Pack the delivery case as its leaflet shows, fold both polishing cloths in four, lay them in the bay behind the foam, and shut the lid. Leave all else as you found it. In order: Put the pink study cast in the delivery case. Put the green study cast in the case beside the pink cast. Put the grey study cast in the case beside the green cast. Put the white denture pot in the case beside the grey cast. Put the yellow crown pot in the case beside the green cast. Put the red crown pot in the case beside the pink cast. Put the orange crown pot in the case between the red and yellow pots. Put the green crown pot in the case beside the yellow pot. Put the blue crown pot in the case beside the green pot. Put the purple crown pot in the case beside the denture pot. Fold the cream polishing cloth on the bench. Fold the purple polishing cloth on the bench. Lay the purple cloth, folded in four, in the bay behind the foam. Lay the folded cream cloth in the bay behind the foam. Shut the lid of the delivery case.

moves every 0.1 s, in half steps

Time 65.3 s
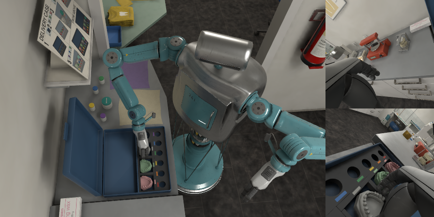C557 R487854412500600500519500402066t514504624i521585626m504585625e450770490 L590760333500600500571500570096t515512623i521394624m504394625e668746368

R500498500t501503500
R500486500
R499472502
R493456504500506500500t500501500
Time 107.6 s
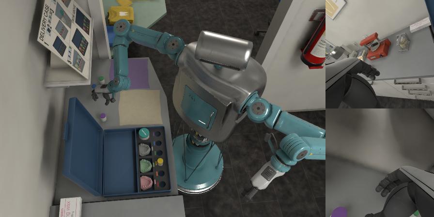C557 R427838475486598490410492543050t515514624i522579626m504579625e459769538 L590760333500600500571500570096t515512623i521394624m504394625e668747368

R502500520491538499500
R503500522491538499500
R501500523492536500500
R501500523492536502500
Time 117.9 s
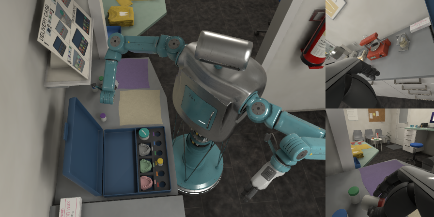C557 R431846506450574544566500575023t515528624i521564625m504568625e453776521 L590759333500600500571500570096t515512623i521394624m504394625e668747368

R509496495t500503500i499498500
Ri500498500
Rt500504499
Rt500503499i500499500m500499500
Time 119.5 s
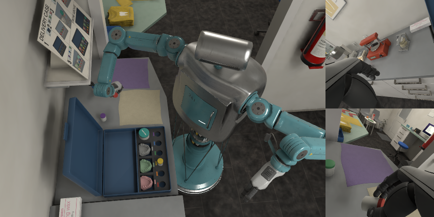C557 R442845493484597515568500573024t515526625i521564626m504568625e454771525 L590760333500600500571500570096t515512623i521394624m504394625e668747368

R524500470478506477500
R524502468478506475500
R526502467476506476500
R527504467477506478500
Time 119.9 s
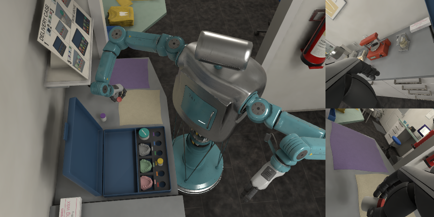C557 R449845484503600496572501570025t515526625i521564626m504568625e454771526 L589760333500600500571500570096t515512623i521394624m504394625e668747368

R527504467477506478500
R527504465477506478500
R527502465477508478500
R529504466477508478500
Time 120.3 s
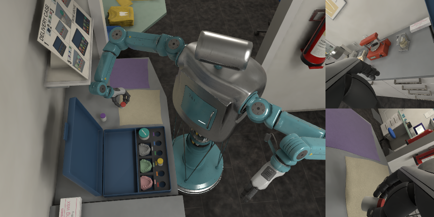C557 R455846476518596479575500566025t515526625i521564626m504568625e454773526 L590760333500600500571500570096t515512623i521394624m504394625e668747368

R529504466477508478500
R527502467475508478500
R528502468475508480500
R529502470475508480500
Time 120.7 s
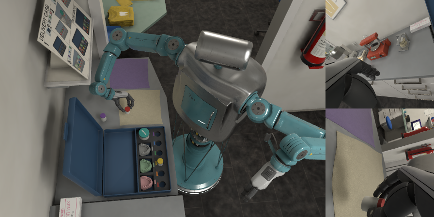C557 R461846469529589464578500562025t515526625i521564626m504568625e455774527 L590760333500600500571500570096t515512623i521394624m504394625e668747368

R527500473475510480500
R525500478478508484500
R518500482484506488500
R509500489489504493500
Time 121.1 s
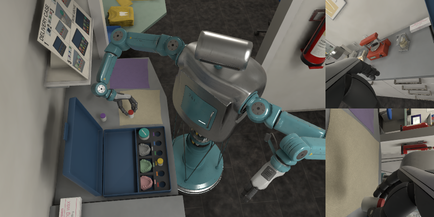C557 R466846464536578449582500558025t515526625i521564626m504568625e456776528 L590760333500600500571500570096t515512623i521394624m504394625e668747368

hold
R502500499
Re497492497
hold
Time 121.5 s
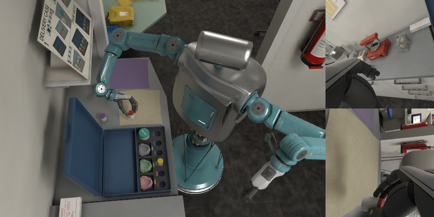C557 R467846463537576447582500557025t515526625i521564626m504568625e456775528 L590759333500600500571500570096t515512623i521394624m504394625e668747368

hold
R501508502
R500514500502500501500
R502522499
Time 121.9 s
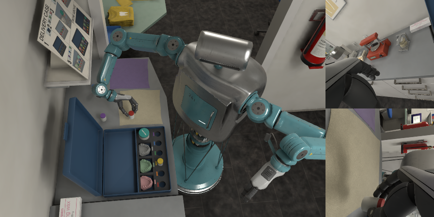C557 R467848463536577448582500557025t515526625i521564626m504568625e456776528 L590760333500600500571500570096t515512623i521394624m504394625e668747368

R501528498502500501500
R501532498502500501500
R499530498503500503500
R500524500
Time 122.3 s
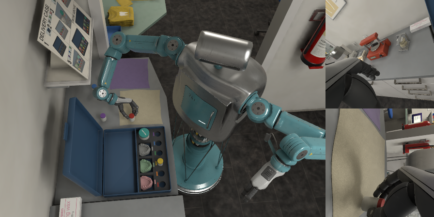C557 R467854462535579449582500557025t515526625i521564626m504568625e455778525 L590760333500600500571500570096t515512623i521394624m504394625e668747368

R500516500
hold
hold
R500500500
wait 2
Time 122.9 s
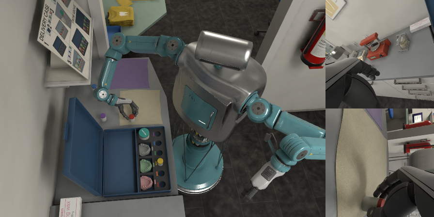C557 R467856463535579449582500557025t515526625i521564626m504568625e455779525 L590760333500600500571500570096t515512623i521394624m504394625e668747368

Rt500501500m500499500
Rt500499500i500501500m500501500
Rt500498500i500502500m500502500
Rt500498500i500503500m500503500
Rt500497500i500504500m500503500
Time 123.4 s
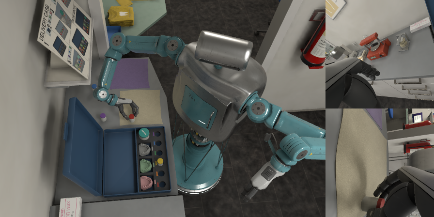C557 R467856463535579449582500557029t515524625i521566626m504570625e455779525 L590760333500600500571500570096t515512623i521394624m504394625e668747368

Rt500493500i500510500m500508500
Rt500489500i500514500m500512500
Rm500508500
hold
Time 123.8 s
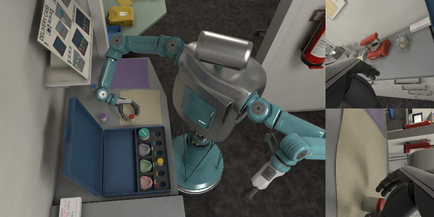C557 R467856463535579449582500557051t515514625i521580626m504580626e455779525 L590760333500600500571500570096t515512623i521394624m504394625e668747368

Ri500501500
hold
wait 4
R501498498507502504500
R505494494513504509500
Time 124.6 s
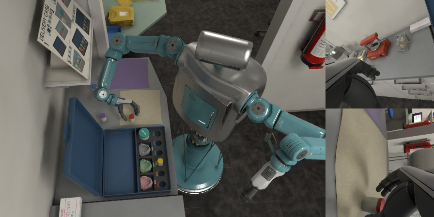C557 R467855462534580451583500556052t515513625i521580626m504580626e455779524 L590760333500600500571500570096t515512623i521394624m504394625e668747368

R506492492519506513500
R506492492524508516500
R505492490526510515500
R506494492526510515500
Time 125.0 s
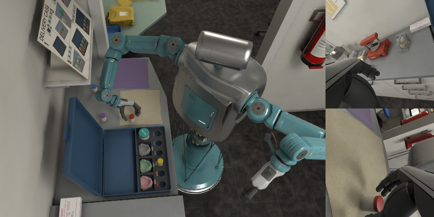C557 R468854461523590463586500552052t515513625i521580626m504580626e454777523 L590760333500600500571500570096t515512623i521394624m504394625e668747368

R506496494526512515500
R505498494527512515500
R503498495527512513500
R501498496527512513500
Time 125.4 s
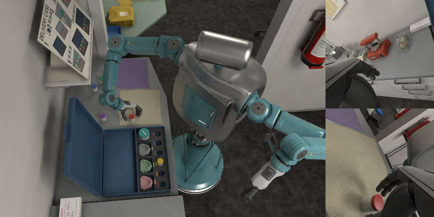C557 R468854461510597480590500544052t515513625i521580626m504580626e453777518 L590760333500600500571500570096t515512623i521394624m504394625e668747368

R503500495527512513500
R503502497526512511500
R501500498521512508500
R499500498514508506500
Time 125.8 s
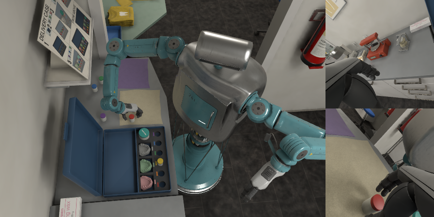C557 R468854460501600497593500536052t515513625i521580626m504580626e452778513 L590760333500600500571500570096t515512623i521394624m504394625e668747368

hold
hold
R502500499500500500500
hold
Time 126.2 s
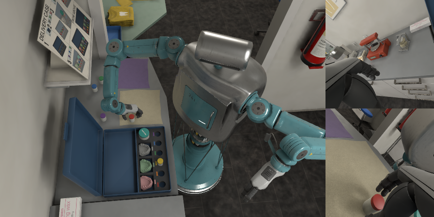C557 R468854460500600500594500534052t515513625i521580626m504580626e452778512 L590760333500600500571500570096t515512623i521394624m504394625e668747368

hold
R501504502
R501506504
hold
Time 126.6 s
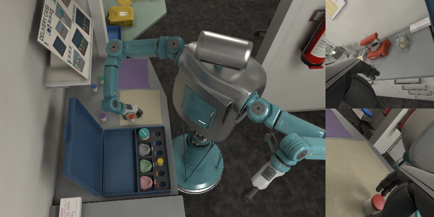C557 R469855461500600500594500534052t515513625i521580626m504580626e452778512 L590760333500600500571500570096t515512623i521394624m504394625e668747368

hold
hold
Rt500506500i500494500m500494500
Rt500512500i500488500m500488500
Rt500512500i500487500m500488500
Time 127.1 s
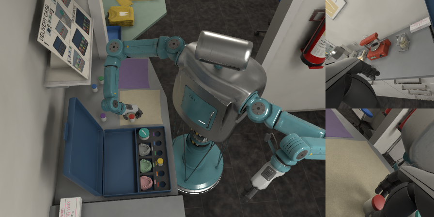C557 R469855461500600500594500534037t515520625i521572626m504572626e452778512 L590760333500600500571500570096t515512623i521394624m504394625e668747368

Rt500511500i500493500
Rt500505500i500495500m500494500
Rt500501499i500497499m500499499
Rt501507498i500493498m500497499
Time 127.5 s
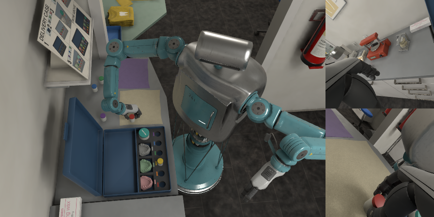C557 R469855461500600500594500534025t515525625i521565625m504567625e452778512 L590760333500600500571500570096t515512623i521394624m504394625e668747368

Rt501514496i500490497m500496498
Rt501515496
Rt501512497i499492498
Rm501496499
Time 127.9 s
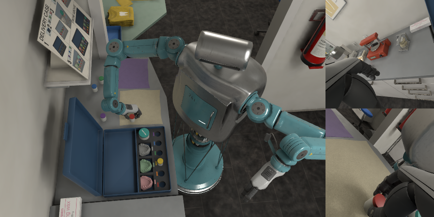C557 R469855461500600500594500534023t515528624i521565625m504566625e452778512 L590760333500600500571500570096t515512623i521394624m504394625e668747368

hold
Rt501511497
hold
Rt501510498i500493499m500496499
hold
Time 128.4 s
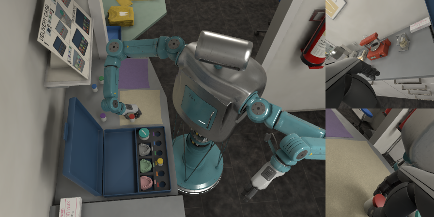C557 R469855461500600500594500534023t515527624i521565625m504566625e452778512 L590760333500600500571500570096t515512623i521394624m504394625e668747368

hold
Rt501508498i499494498m500497499
Rt501507498i499495498
R500490500t501505499i499497499m500498499
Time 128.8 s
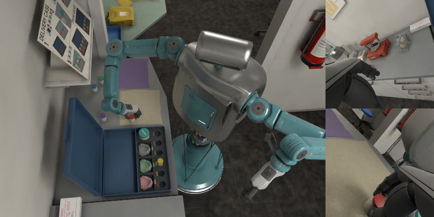C557 R469855461500600500594500534023t515527624i521564626m504566625e452778512 L590760333500600500571500570096t515512623i521394624m504394625e668747368

R499474498
R500456494500502500500t501507499i500496499
R502442487500504500500t501508498i500495498
R510440472500510500500
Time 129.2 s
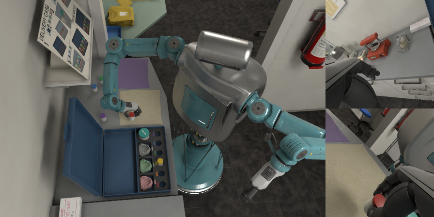C557 R469846459500600500594500533023t515527624i521565625m504566625e451775513 L590760333500600500571500570096t515512623i521394624m504394625e668747368

R520450454501514498500t500508498
R524464442499518498500t500509498i500494499m500497499e493490464
R526476436500520500500t500511498i499493499m500496499
R528484433500522500500t501512497i499492498
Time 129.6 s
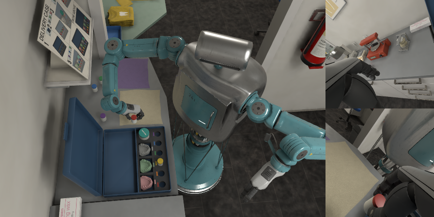C557 R474838448500600500598500521023t515527624i521565625m504566625e450773507 L590760333500600500571500570096t515512623i521394624m504394625e668747368

R529492431500522500500t501511497
R529498431500520500500t501509498i500493498
R529500431500520500500t501508498i500495498m500497499
R529500431498520499500i500495499
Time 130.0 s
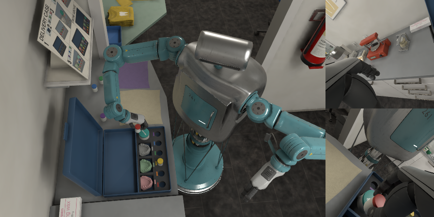C557 R480837433500600501600500506023t515527624i521564625m504566625e450775496 L590760333500600500571500570096t515512623i521394624m504394625e668747368

R528498429498520499500t501507498
R529498431498520501500t501509498i499494499
R531498430498520501500t500508498i499495498
R532500432500520500500
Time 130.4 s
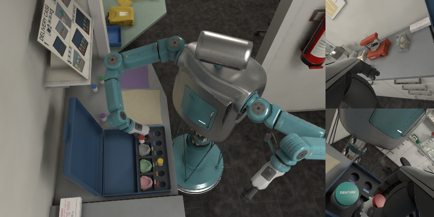C557 R486837418501600500600500491023t515527624i521564626m503566625e451776485 L590760333500600500571500570096t515512623i521394624m504394625e668747368

R530500432500520500500
R530500432498518501500t501511498i500493499m501496499
R530498432498518501500
R532498432498520501500t501513497i500491498
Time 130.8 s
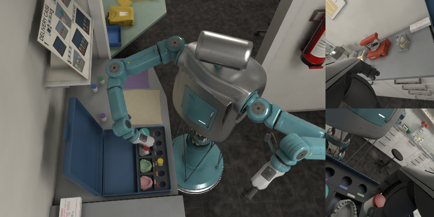C557 R491837405501600500598500479023t515527624i521565626m504566625e455777474 L590760333500600500571500570096t515512623i521394624m504394625e668747368

R533500431500522500500t500510498i499493498
R534500433500522500500t500509498i499494498m500497499
R532500434498522501500t500508498
R532502432498522501500t501507499i500495499e525494453
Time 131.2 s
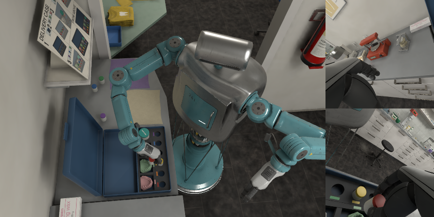C557 R499837389500600501592500462023t515527624i521564625m504566625e460778463 L590760333500600500571500570096t515512623i521394624m504394625e668747368

R533504431498522501500t501506499i500496499
R534506433498522501500m500498499
R535510435498522501500t500505499i500497499
R534520441498520501500
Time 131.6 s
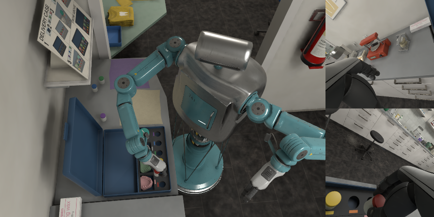C557 R506838375500600500585500447024t515526625i521564626m504566625e467777452 L590760333500600500571500570096t515512623i521394624m504394625e668747368

R534538454500512500500
R529546470500506500500
R516540485t500506498
R505528496
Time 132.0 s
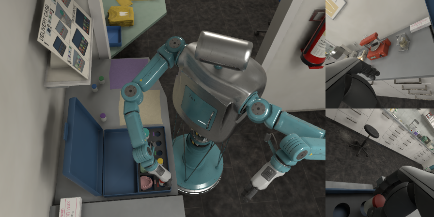C557 R512846368500600501582500442024t515526625i522564626m504566625e474782446 L590760333500600500571500570096t515512623i521394624m504394625e668747368

R502512499t500505499
Rt501507499i499496499
Rt501509498i499494498m501497499
hold
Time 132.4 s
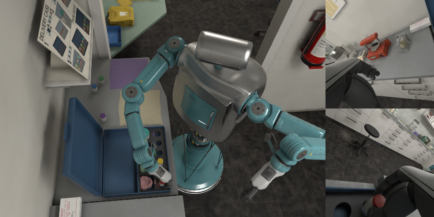C557 R512848367500600500582500442023t515527624i521564625m504566625e475782446 L590760333500600500571500570096t515512623i521394624m504394625e668747368

R500502500i500495499
Rm500497499
R502504501
R502506501
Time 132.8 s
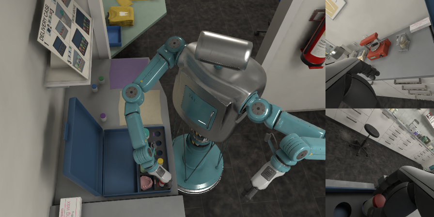C557 R512848368500600500582500442023t515527624i521564626m504566625e475783446 L590760333500600500571500570096t515512623i521394624m504394625e668747368

R500510500
R500510500t501507499
R500510500
R500510500
